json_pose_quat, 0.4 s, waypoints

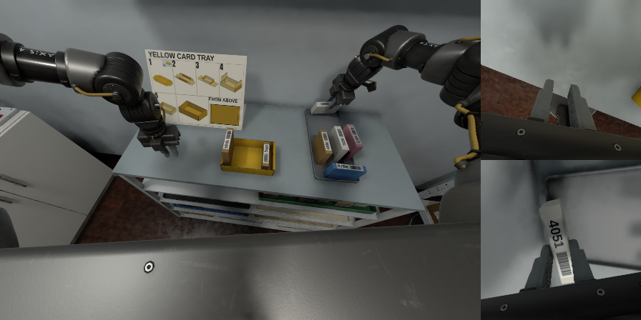R 702 -444 98, 33 -2 -94, -94 1 -33, 24. L 462 231 97, 0 0 -100, 3 -100 0, 22. Base. Head -3 58. Camera 119 -4 581, 53 -3 -85, -5 -100 0
{"right": {"position": [0.702, -0.444, 0.098], "rotation": [0.112, -0.694, 0.701, -0.124], "gripper": 0.024}, "left": {"position": [0.462, 0.231, 0.097], "rotation": [0.002, 1.000, 0.013, 0.000], "gripper": 0.022}, "base": [0.000, 0.000, 0.000], "head": [-0.052, 1.014]}

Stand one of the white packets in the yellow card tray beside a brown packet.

{"right": {"position": [0.661, -0.374, 0.143], "rotation": [0.079, -0.842, 0.526, -0.086], "gripper": 0.019}}
